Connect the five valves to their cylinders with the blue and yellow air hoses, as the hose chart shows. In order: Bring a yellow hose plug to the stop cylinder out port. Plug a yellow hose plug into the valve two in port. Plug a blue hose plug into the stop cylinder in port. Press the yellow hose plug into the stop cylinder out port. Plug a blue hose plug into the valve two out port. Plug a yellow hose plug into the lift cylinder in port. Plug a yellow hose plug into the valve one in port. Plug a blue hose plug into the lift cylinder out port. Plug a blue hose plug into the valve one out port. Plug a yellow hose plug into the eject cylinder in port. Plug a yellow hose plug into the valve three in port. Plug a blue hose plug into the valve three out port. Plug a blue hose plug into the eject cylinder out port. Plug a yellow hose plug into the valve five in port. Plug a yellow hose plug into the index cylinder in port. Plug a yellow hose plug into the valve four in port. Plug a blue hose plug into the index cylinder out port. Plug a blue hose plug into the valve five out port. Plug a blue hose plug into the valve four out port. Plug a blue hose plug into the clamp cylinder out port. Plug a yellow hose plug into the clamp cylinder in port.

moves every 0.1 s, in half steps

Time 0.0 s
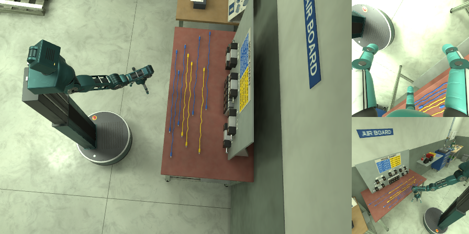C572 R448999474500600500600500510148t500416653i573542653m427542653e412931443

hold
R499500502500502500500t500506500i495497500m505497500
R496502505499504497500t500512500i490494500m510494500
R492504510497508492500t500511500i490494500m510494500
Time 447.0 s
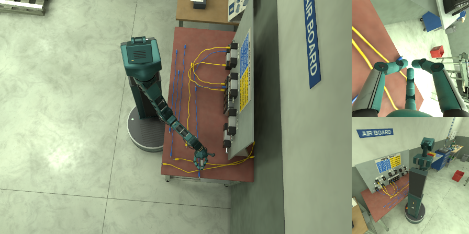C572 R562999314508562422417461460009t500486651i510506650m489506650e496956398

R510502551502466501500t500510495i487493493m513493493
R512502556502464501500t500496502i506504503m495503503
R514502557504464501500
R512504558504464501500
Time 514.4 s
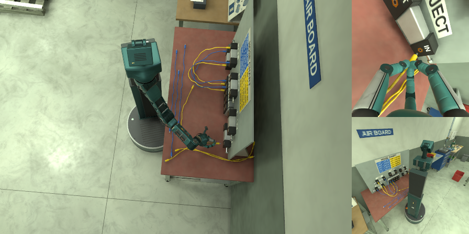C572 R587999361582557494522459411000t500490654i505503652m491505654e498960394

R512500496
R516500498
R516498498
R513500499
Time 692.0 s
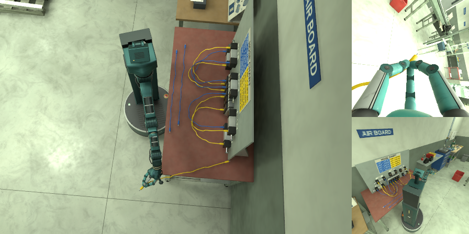C572 R463992282442550436419457539000t500490654i505503652m492505654e472979386

R473494547503496499500
R470494555503496499500
R471494557501496498500
R471494557500496500500
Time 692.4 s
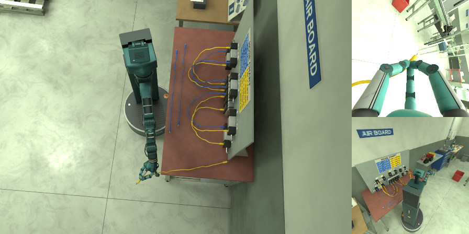C572 R457991294446551434417458536000t500490654i505503652m492505654e468992390

R475494559500494500500
R477496558500492500500
R475496559499488502500
R475496559499484504500
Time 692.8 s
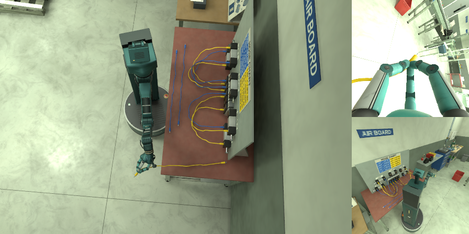C572 R453990304450551430415458531000t500490654i505503652m492505654e463999396

R478498556497484503500
R484498547497486503500
R489500534497490503500
R494500521499494502500
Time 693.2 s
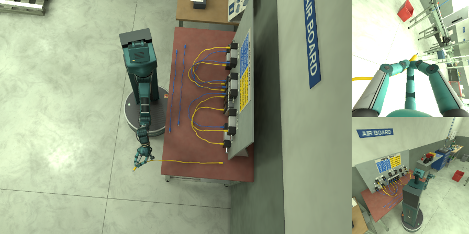C572 R449989314456547423413456523000t500490654i505503652m492505654e459999401

R496500509
R499498502500498500500
hold
R500500500
hold
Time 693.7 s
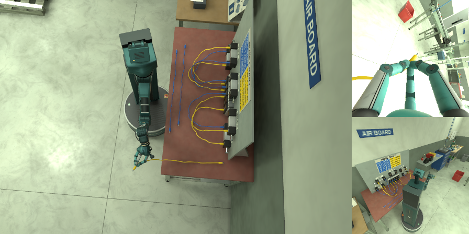C572 R449989315458547423413456521000t500490654i505503652m492505654e458999401

R500496500
R500490500e501490498
R500480500e501482498
R500472500e500472500
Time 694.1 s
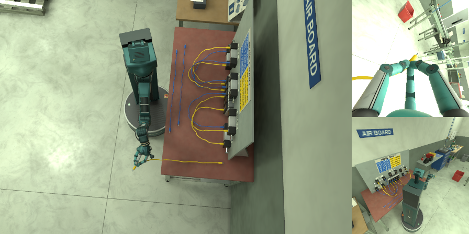C572 R449987315457547423413456521000t500490654i505503652m492505654e458999401

R500466500e502466501
R500460500e502460501
R500454500e501456498
R500446500e500450494
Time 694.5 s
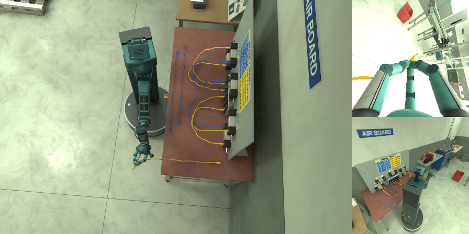C572 R449977315457547423413456521000t500490654i505503652m492505654e458999401

R500448500e500452494
R500458500e501458498
R500462500e501462503
R500460500e501460503
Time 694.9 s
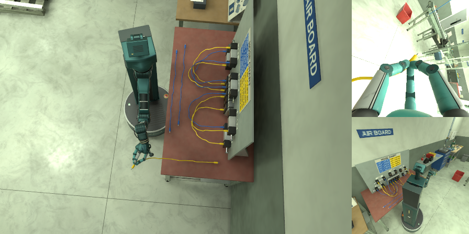C572 R449968315457547423413456521000t500490654i505503652m492505654e458989400

R499458502e502458501
R499456502e500456500
R500454500e500456500
R500458500e502458501
